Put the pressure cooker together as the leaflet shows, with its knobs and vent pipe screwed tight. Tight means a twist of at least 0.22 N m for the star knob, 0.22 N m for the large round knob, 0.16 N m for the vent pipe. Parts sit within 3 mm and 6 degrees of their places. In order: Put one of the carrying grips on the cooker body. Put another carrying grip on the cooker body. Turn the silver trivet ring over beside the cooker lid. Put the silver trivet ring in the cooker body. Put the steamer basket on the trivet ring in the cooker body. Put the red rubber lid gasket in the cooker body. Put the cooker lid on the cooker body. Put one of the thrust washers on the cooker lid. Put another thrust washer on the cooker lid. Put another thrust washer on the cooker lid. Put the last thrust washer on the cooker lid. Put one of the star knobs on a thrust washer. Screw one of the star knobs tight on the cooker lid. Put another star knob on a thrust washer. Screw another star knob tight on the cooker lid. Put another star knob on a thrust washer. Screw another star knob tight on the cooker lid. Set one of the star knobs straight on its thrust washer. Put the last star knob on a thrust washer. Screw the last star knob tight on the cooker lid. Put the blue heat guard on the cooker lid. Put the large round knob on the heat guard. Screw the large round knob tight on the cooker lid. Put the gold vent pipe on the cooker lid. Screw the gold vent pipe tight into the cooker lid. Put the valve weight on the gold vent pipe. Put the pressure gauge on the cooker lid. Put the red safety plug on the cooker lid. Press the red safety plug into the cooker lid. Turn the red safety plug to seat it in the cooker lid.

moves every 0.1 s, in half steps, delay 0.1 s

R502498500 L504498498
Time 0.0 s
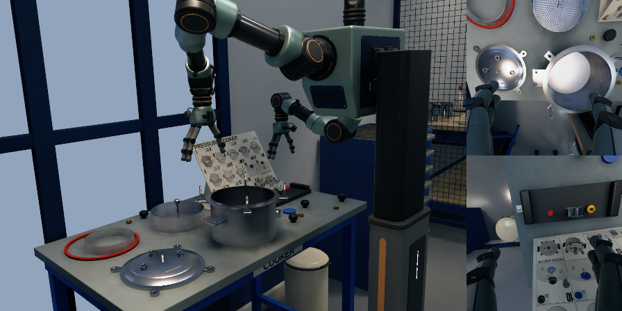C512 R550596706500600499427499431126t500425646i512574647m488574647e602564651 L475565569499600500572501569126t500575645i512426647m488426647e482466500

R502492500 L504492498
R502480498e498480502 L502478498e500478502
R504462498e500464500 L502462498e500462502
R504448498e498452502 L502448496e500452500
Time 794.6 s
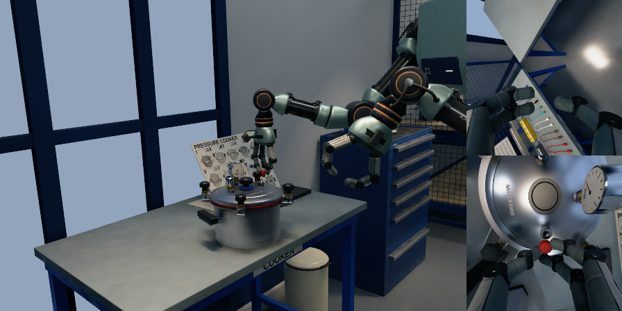C512 R524586587499600502448497585003t500488644i512516646m488499644e601542584 L555562462442581504581559495025t500522630i512480631m488480630e652552430

R492514497510500499500
R498512500506500501500
R502508502
R504506502
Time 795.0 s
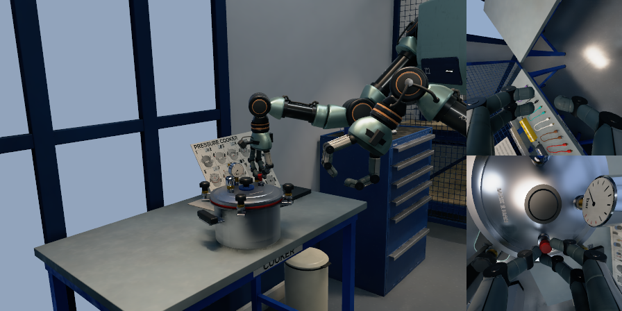C512 R522589586500599511448491585003t500488644i512516646m488499644e599540580 L554562462442581504581559495025t500522630i512480631m488480630e652552430

R504508500
R502506500
R502504500
hold
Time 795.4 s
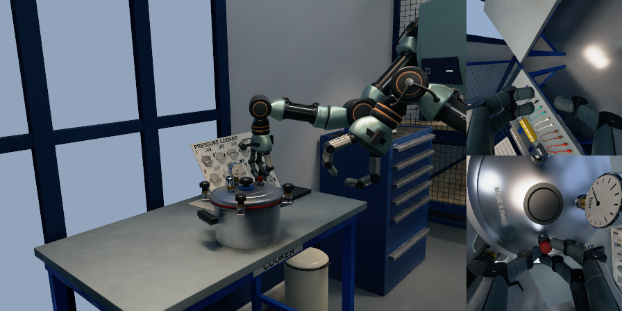C512 R522590586500599511448490585003t500488644i512516646m488499644e599540580 L555562462442581504581559495025t500522630i512480631m488480630e652552430

R502502502
Ri500492497m500499499
Rt500504499i500494498m500498499
hold
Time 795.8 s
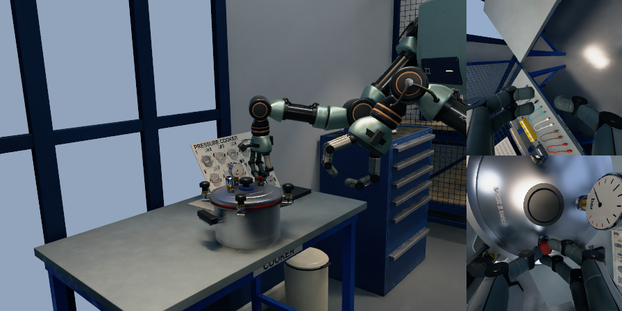C512 R522591586500599511448490585000t500490644i512512645m488499644e599540580 L554562462442581504581559495025t500522630i512480631m488480630e652552430

Rm500499500
R502502502t500505498
R502506502
R504512502t500505498i500494498
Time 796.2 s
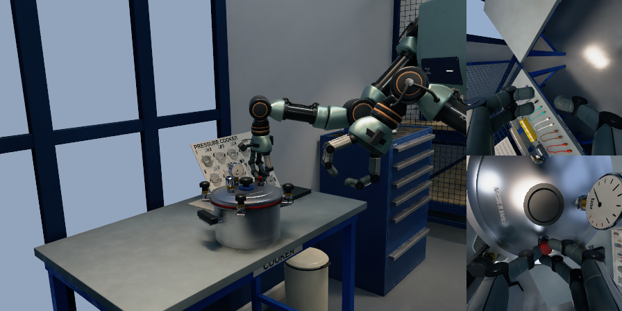C512 R522591586500599511448490585000t500489644i512513645m488499644e599540580 L555562462442581504581559495025t500522630i512480631m488480630e652552430

R504512502t500502499i500496499
R504510502t500501500i500497499m500501501
R504508504t500504499i500497500m500500501
Rt500503499i500498500m500501501
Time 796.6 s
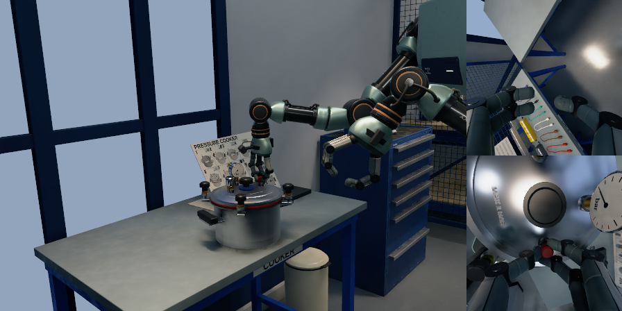C512 R522593586500599511448490585000t500490644i512512645m488498644e600541580 L555562462442581504581559495025t500522630i512480631m488480630e652552430

Rt500504499i500498500
R502502502t500505498i500496499m500499499
R502500502t500506498i500495499m500498499
Rt500504498i500496499m500499499
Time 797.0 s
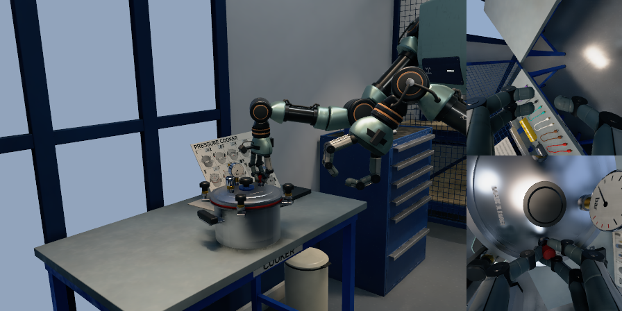C512 R522593586499599511448490585000t500492643i512512645m488498644e600541580 L555562462442581504581559495025t500522630i512480631m488480630e652552430

R502500504t500503499i500496499m500499499
Ri500498500m500499500
Ri500498500
Rt500502500m500498500
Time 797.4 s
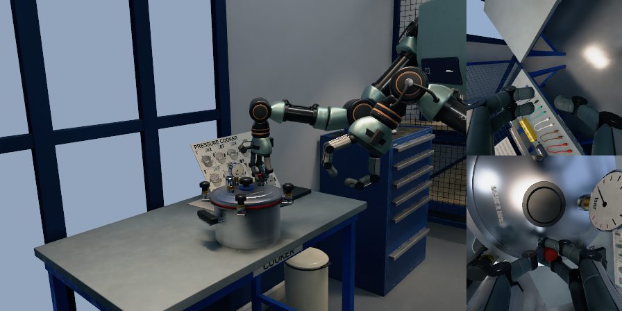C512 R522593586500599511448490585000t500495642i512509645m488497644e600541580 L554562462442581504581559495025t500522630i512480631m488480630e652552430

Rt500503499i500497499
R502498500m500500499
R502494502i500497499
R500490502496500502500
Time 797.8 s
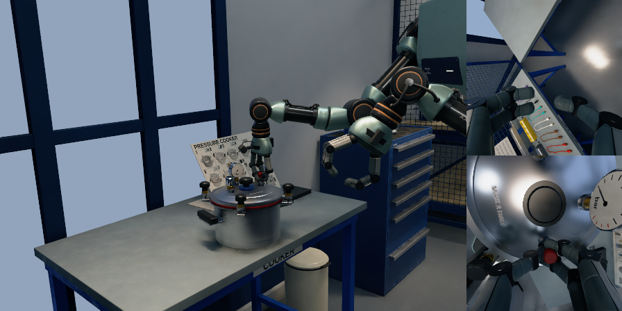C512 R522593586500599511448490585000t500497642i512508644m488496644e600541580 L555562462442581504581559495025t500522630i512480631m488480630e652552430

R498488500490500501500t500501500m500498500
R498492498486500501500
R498494498484500501500
R500496500486500501500m500497500
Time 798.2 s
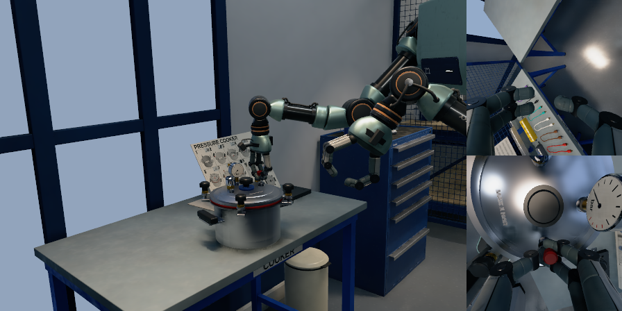C512 R521591586499600506448495585000t500497642i512507644m488496644e599540582 L554562462442581504581559495025t500522630i512480631m488480630e652552430

Rt500502499m500497499
Ri500497499
Rt500503499
hold
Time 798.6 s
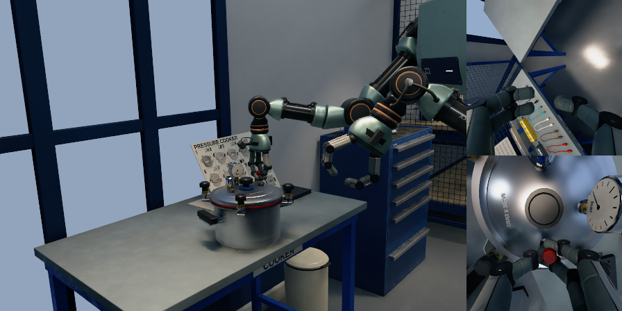C512 R521591585499600499448500585000t500496642i512508645m488496644e599540584 L554562462442581504581559495025t500522630i512480631m488480630e652552430

Rt500502499i500498499m500499499
R502498500t500500499i500499500m500501500
Rt500499500i500501500m500502500
Rt500497500i500503499m500503500
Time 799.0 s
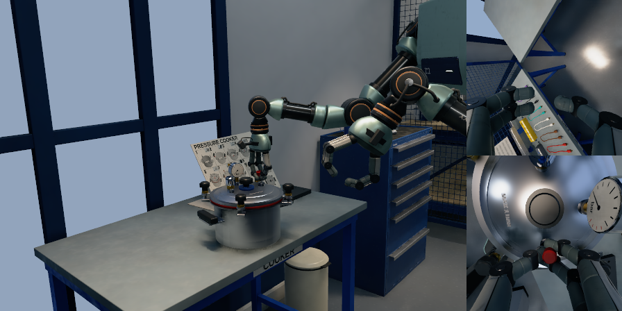C512 R521591585499600500448500585000t500496642i512508645m488496644e599540584 L554562462442581504581559495025t500522630i512480631m488480630e652552430

Rt500498500i500503499
Ri500502500m500504501
hold
hold
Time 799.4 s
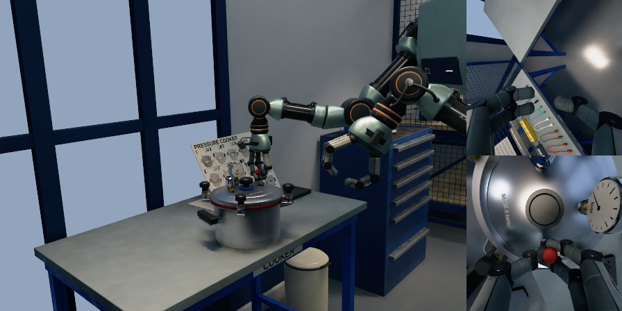C512 R521591585499600500448500585000t500496641i512511645m488496643e599540584 L554562462442581504581559495025t500522630i512480631m488480630e652552430

Rm500503501
hold
hold
hold
Rt500497503i500497501m500505502
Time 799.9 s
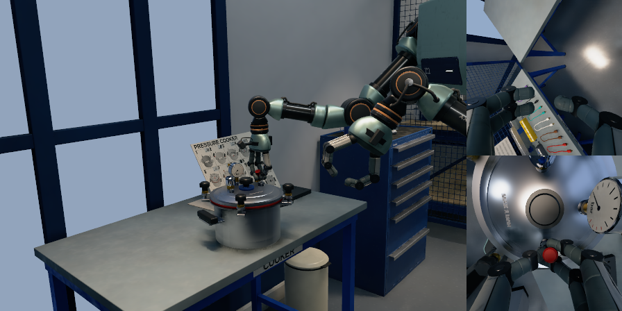C512 R521591585499600500448500585000t500497641i512512645m488497643e599540584 L554562462442581504581559495025t500522630i512480631m488480630e652552430

hold
Rm500505501
Rt500496503i500498501
hold
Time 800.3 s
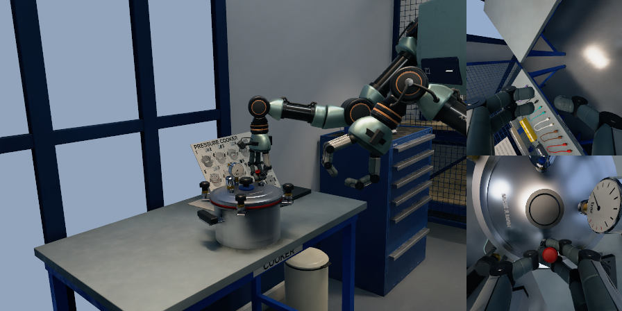C512 R521591585499600500448500585000t500497642i512510647m488498643e599540584 L554562462442581504581559495025t500522630i512480631m488480630e652552430

Ri500499500m500506502
Ri500502499
Ri500503500
Ri500503500m500506502
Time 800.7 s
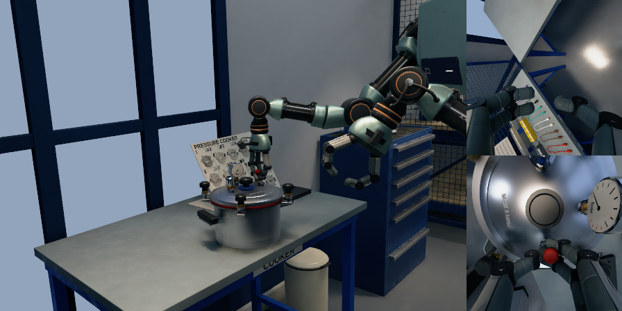C512 R521591585499600500448500585000t500498642i512510647m488499643e599540584 L554562462442581504581559495025t500522630i512480631m488480630e652552430

Ri500503500
Ri500501499
Ri500499500
Ri500498500m500506502
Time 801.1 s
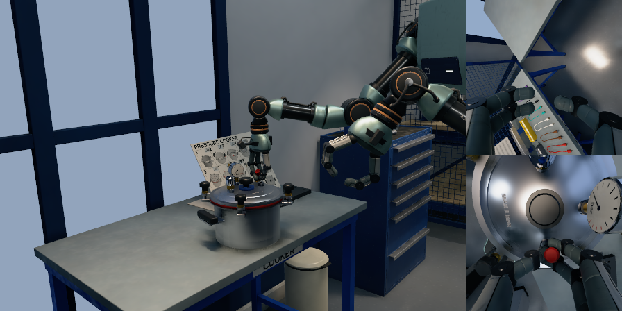C512 R521591585499600500448500585000t500499642i512514647m488500643e599540584 L554562462442581504581559495025t500522630i512480631m488480630e652552430

hold
hold
Ri500498499
Ri500497499
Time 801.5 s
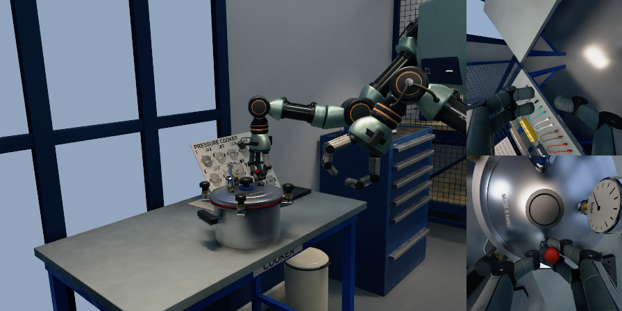C512 R521591585499600500448500585000t500499642i512512647m488500643e599540584 L554562462442581504581559495025t500522630i512480631m488480630e652552430

R504490502i500496499
R504474504
R509464517i500498500
R520468546i500500499
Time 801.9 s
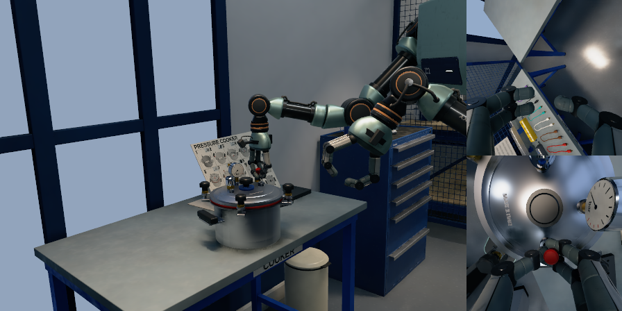C512 R521589586499600500448500585000t500499642i512510646m488500643e599540584 L554562462442581504581559495025t500522630i512480631m488480630e652552430

R532482571i500501500
R537496584i500503500
R535504583i500503501
R535508581i500503501
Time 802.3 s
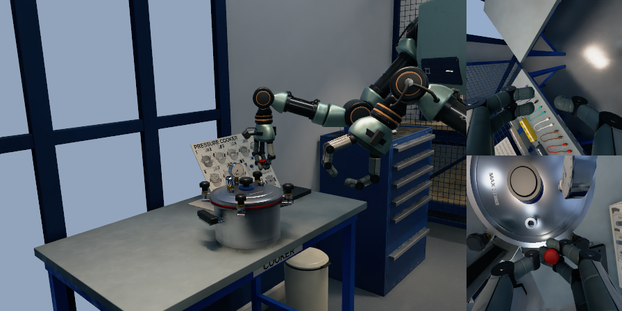C512 R526585598499600500448500585000t500499642i512511646m488500643e603543593 L554562462442581504581559495025t500522630i512480631m488480630e652552430

R535510579
R535514577i500499500
R535522575
R532536571i500498499
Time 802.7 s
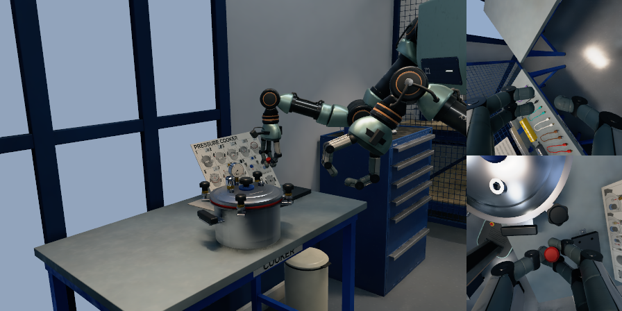C512 R533587615499600499448500585000t500499642i512514647m488500643e609545606 L554562462442581504581559495025t500522630i512480631m488480630e652552430

R530552565i500497499
R526564550i500496499
R521574538i500496499
R512580521
